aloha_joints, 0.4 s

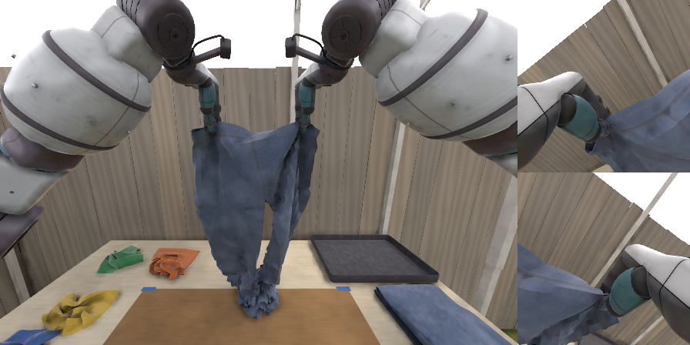R joints 130 39 -56 107 55 -96 53, 737 -124 1495, 46 2 -89, 89 3 46, 0, tips 19 43 153, 26 65 155, 5 62 153. L joints 122 34 -44 108 47 -105 48, 735 131 1494, 46 0 -89, -89 0 -46, 0, tips 21 -46 154, 33 -62 155, 5 -62 154. Torso joints 452. Base. Head 0 12. Camera 225 -1 1463, 98 0 -21, 0 -100 0
[2.125, 0.591, -0.771, 1.877, 0.813, -1.830, 0.838, 0.00, 0.021, -0.046, 0.154, 0.033, -0.062, 0.155, 0.005, -0.062, 0.154, 2.269, 0.683, -0.979, 1.868, 0.960, -1.675, 0.928, 0.00, 0.019, 0.043, 0.153, 0.026, 0.065, 0.155, 0.005, 0.062, 0.153, 0.452, 0.000, 0.000, 0.000, -0.001, 0.210]

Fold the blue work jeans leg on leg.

[2.182, 0.576, -0.770, 1.842, 0.807, -1.824, 0.819, 0.00, 0.025, -0.074, 0.143, 0.029, -0.043, 0.147, 0.006, -0.054, 0.150, 2.320, 0.658, -0.972, 1.838, 0.935, -1.701, 0.924, 0.00, 0.024, 0.072, 0.143, 0.029, 0.044, 0.147, 0.006, 0.056, 0.150, 0.451, 0.000, 0.000, 0.000, -0.001, 0.213]
